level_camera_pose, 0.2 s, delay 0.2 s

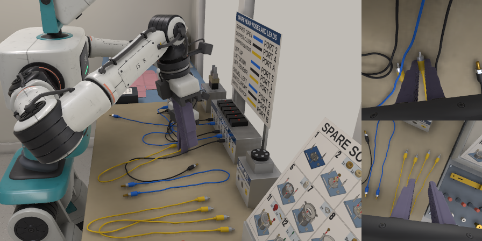R 22 395 730, 18 98 8, 39 0 -92, 27. L 12 644 1109, 0 100 0, 53 0 -85, 12. Base. Camera 1497, 0 43 90, 100 -1 0
R505599433518598508539500408027 L503661527500600500553500415012 B500500500

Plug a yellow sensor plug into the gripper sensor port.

L504653529500600500552500415000
